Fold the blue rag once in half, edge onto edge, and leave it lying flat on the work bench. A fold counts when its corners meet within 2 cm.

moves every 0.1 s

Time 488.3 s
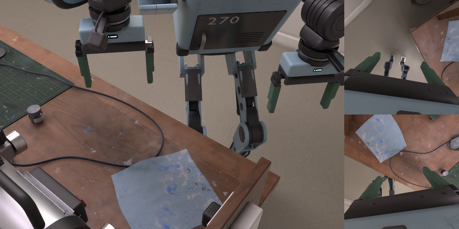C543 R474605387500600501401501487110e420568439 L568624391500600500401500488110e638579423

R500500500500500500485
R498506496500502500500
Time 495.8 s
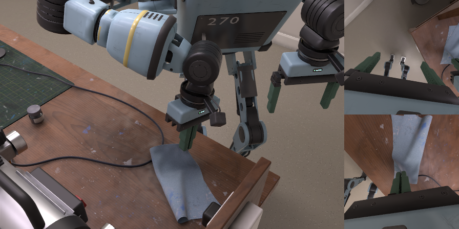C543 R508646382487599489425483437003e445576415 L568624391500600500401500488110e638579423

R510467508
R506492523
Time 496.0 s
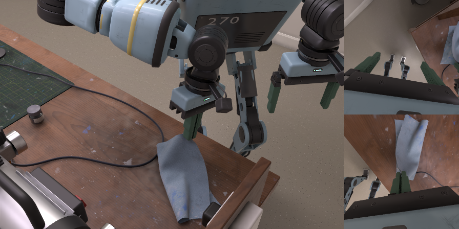C543 R510641384487599489425483436003e446572415 L568625391500600500401500488110e638579423

R500517529
R495534526
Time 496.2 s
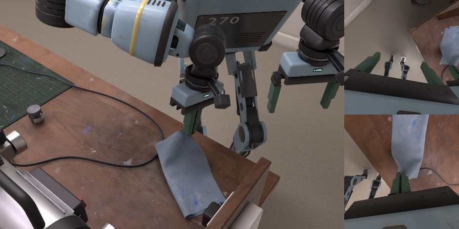C543 R510645392487598489425483436003e444573415 L568625391500600500401500488110e638579423

R493537518
R494532510e495514500
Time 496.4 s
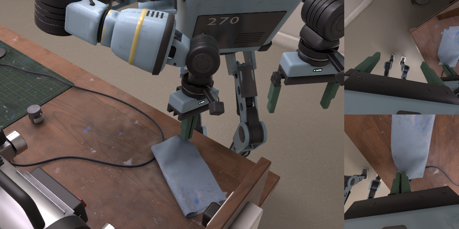C543 R508654395486598489425483436003e443577415 L568625391500600500401500488110e638579423

R495523505e497508500
R497513503
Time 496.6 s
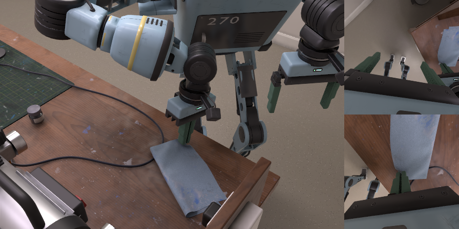C543 R507657395487598489425483437003e442579415 L568624391500600500401500488110e638579423

hold
hold
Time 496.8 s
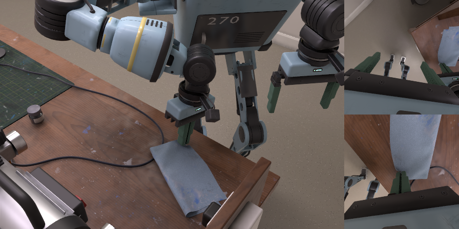C543 R507658396487598489425483436003e442580415 L568625391500600500401500488110e638579423

hold
R500499499
R502493493500502499500
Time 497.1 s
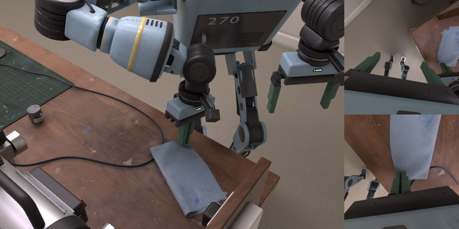C543 R507658395487599489425483437003e442580415 L568625391500600500401500488110e638579423

R506486487500505498500
R513478484500509498500
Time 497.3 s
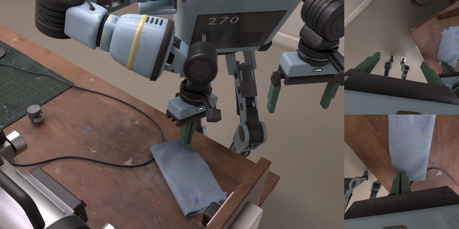C543 R508655393488599490422484439003e443579415 L568624391500600500401500488110e638579423

R518472483501512498500
R517468480501514498500
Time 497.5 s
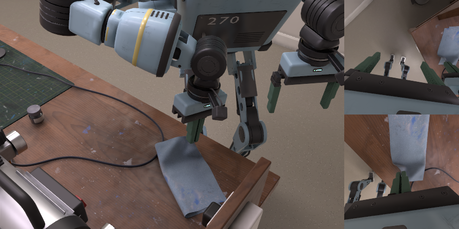C543 R513648388488599492416486448003e446576414 L568624391500600500401500488110e638579423

R512466476500515497500
R499468472500516497500e505485501
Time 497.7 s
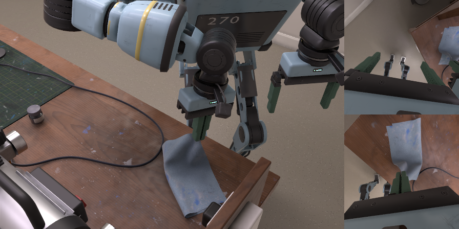C543 R515642384489599493411487456003e449574413 L568625391500600500401500488110e638579423

R485473471500516497500
R471484475500515497500
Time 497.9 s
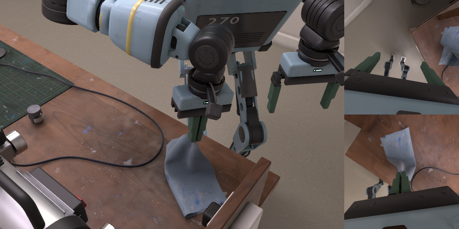C543 R511635377491599495405490469003e448571414 L568625391500600500401500488110e638579423

R461496480500515497500
R456507486501516498500
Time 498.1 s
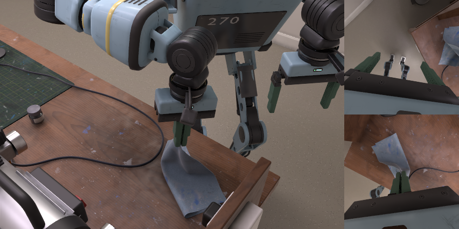C543 R505635373492600496403491477003e444572416 L568624391500600500401500488110e638579423

R455513491501516498500
R457518496500515497500
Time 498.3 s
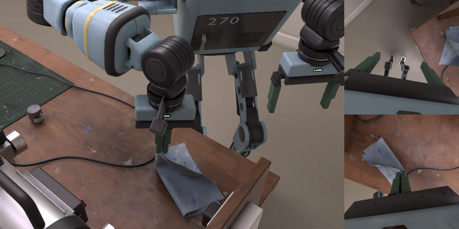C543 R493638371494600498401494492003e438575419 L568624391500600500401500488110e638579423

R458521499500515497500e475510519
R461525502500516498500
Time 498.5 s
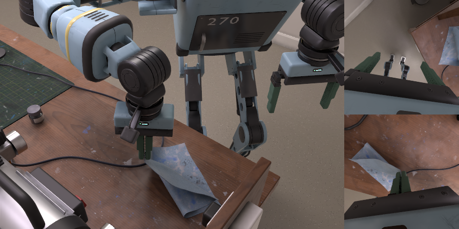C543 R484643371496600499400496504003e432577423 L568625391500600500401500488110e638579423

R464527504500516498500
R467532507500516497500
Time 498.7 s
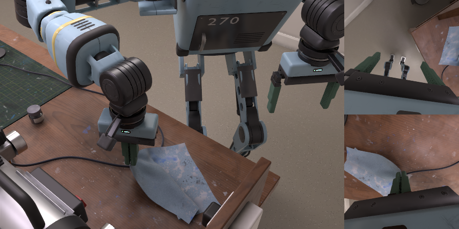C543 R476649371497600499401497516003e428580427 L568624391500600500401500488110e638579423

R471532508500514497500
R483521506500509498500
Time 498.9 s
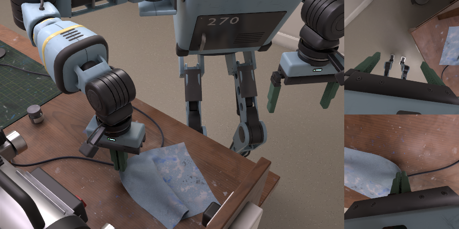C543 R470656373499600500403499525003e424584431 L568624391500600500401500488110e638579423

R494507502500503500500
hold
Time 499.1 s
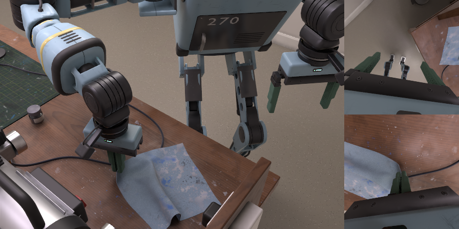C543 R470657373499600500404499526003e423585432 L568624391500600500401500488110e638579423

hold
R513485499500494501500
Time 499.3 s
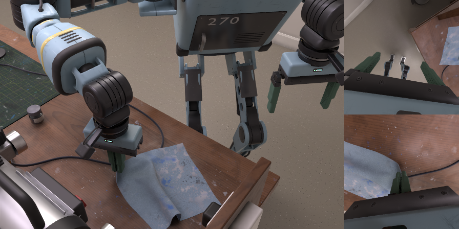C543 R470656373499600500403499526003e423584432 L568624391500600500401500488110e638579423

R526471498500488502500
R534466496500484503500e518481483
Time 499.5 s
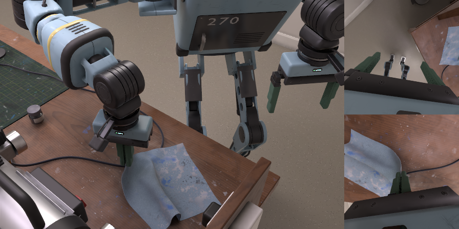C543 R477649373497600499401497515003e425582429 L568624391500600500401500488110e638579423

R536470496500484503500
R538474497500484503500
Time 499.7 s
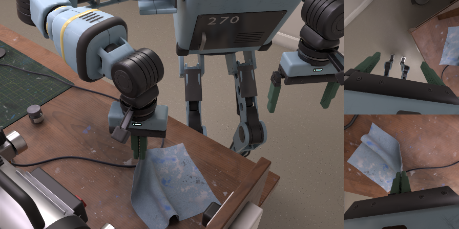C543 R485643372495600499400495503003e430578425 L568624391500600500401500488110e638579423

R540477499500484503500
R543480501500485503500
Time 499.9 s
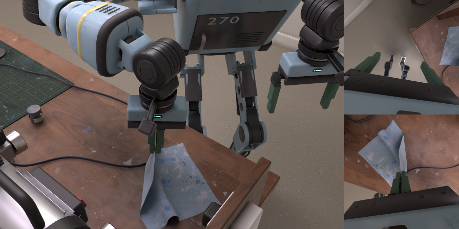C543 R494638372493600498401493491003e435575421 L568625391500600500401500488110e638579423

R544485505500485503500e528487482
R544492511500484503500e527490484
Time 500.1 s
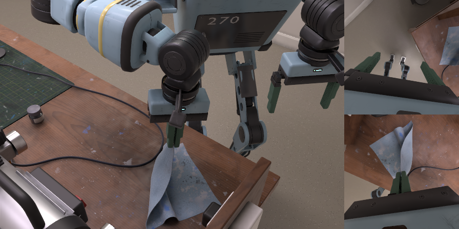C543 R501636373492600497402491483003e441573417 L568625391500600500401500488110e638579423

R542499516499484502500e526492486
R533511523499485502500
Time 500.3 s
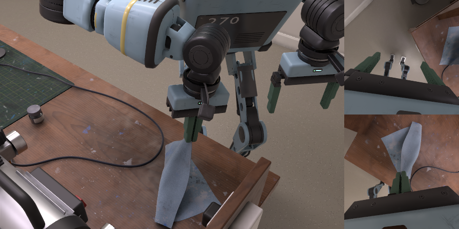C543 R512635378490599494406489468003e447571414 L568625391500600500401500488110e638579423

R522521528500485502500
R507531529500485503500
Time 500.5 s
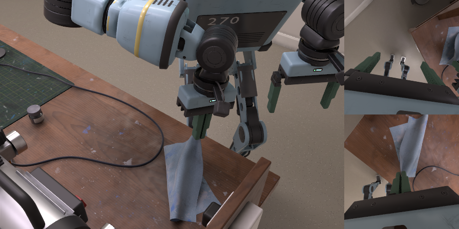C543 R515641385489599493410487458003e450572413 L568624391500600500401500488110e638579423

R494534526500485503500
R485534522500485502500
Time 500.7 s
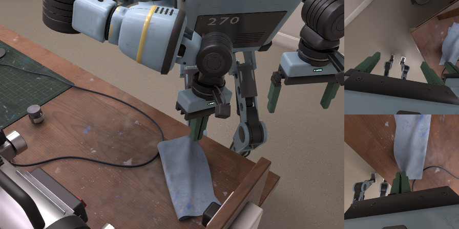C543 R513648390487599492416485448003e448575413 L568624391500600500401500488110e638579423

R481530518500486502500
R483524513500489502500
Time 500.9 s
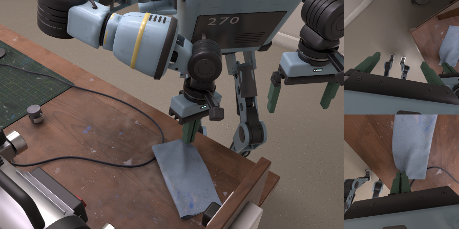C543 R509655393487599490422483440003e444578414 L568624391500600500401500488110e638579423

R487517508500492501500
R492509504
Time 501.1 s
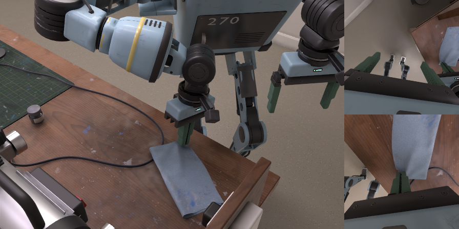C543 R507657395487599489424483437003e442580415 L568624391500600500401500488110e638579423

hold
hold
hold
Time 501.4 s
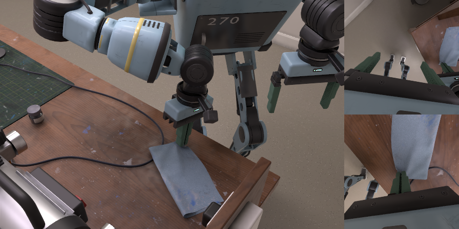C543 R506658395487599489425483436003e441581416 L568624391500600500401500488110e638579423

R500500500500500500519
Re502496500
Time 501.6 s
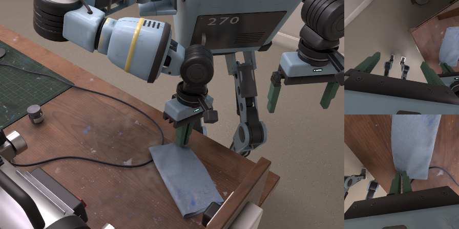C543 R506658395487599489425483436014e441581416 L568624391500600500401500488110e638579423

hold
hold
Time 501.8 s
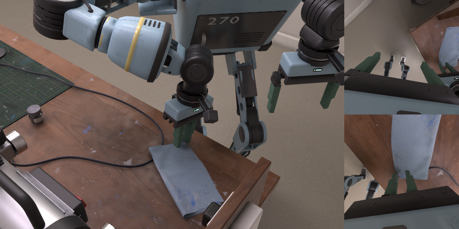C543 R506658395487599489425483436022e442580416 L568624391500600500401500488110e638579423

R500496500
R501489501
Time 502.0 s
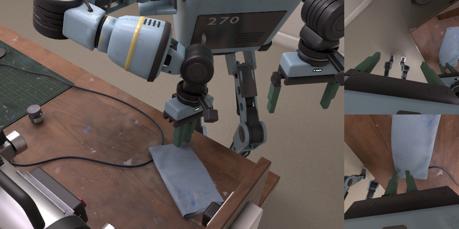C543 R506657395487599489425483436022e441579416 L568625391500600500401500488110e638579423

R502479502
R503471502
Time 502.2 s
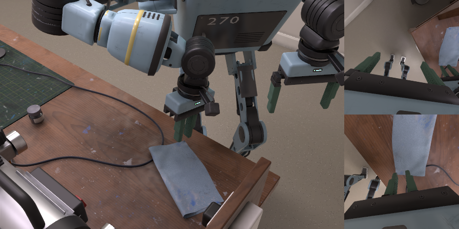C543 R507652396487599489425483436022e441577416 L568625391500600500401500488110e638579423

R503464502500500500519
R503459502
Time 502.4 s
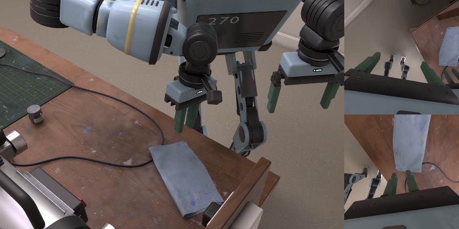C543 R507643396487599489425483436033e441574417 L568625391500600500401500488110e638579423

R502457502500500500535e500477507
R501458502
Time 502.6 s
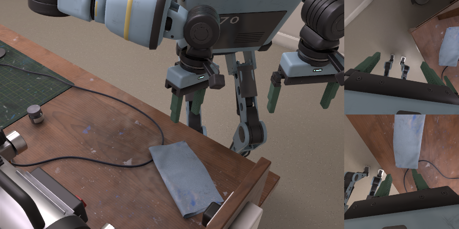C543 R508636396487599489425483436054e440569419 L568625391500600500401500488110e638579423

R501463501500500501516
R501471500
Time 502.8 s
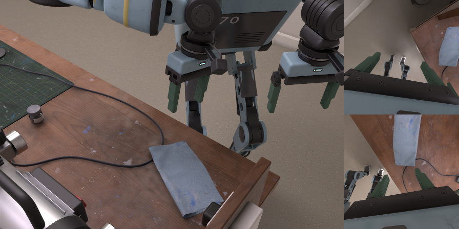C543 R508626396487598489425483436070e440566420 L568624391500600500401500488110e638579423

R501482500
R500492500
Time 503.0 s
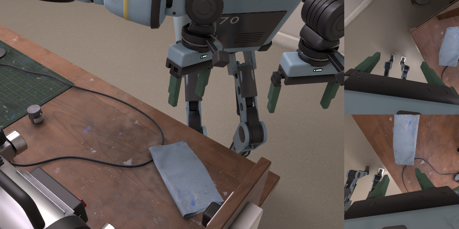C543 R508624396487598489425483436070e441564421 L568624391500600500401500488110e638579423

hold
hold
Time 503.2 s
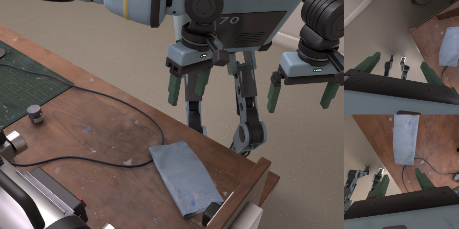C543 R508623396486598489425483436070e441564421 L568624391500600500401500488110e638579423

hold
hold
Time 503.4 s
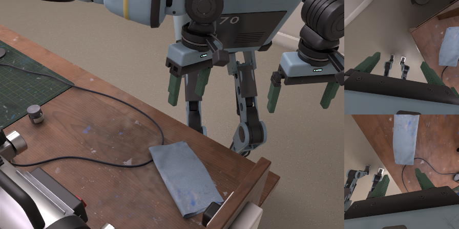C543 R508623396486598489425483436070e441564421 L568624391500600500401500488110e638579423

hold
hold
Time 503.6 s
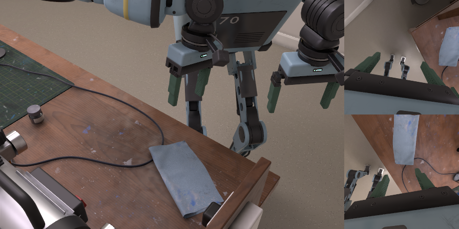C543 R508623396486598489425483436070e441564421 L568624391500600500401500488110e638579423

hold
hold
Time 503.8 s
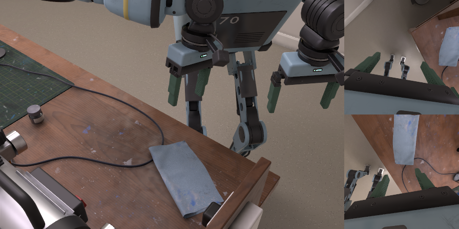C543 R508623396486598489425483436070e441564421 L568624391500600500401500488110e638579423

done
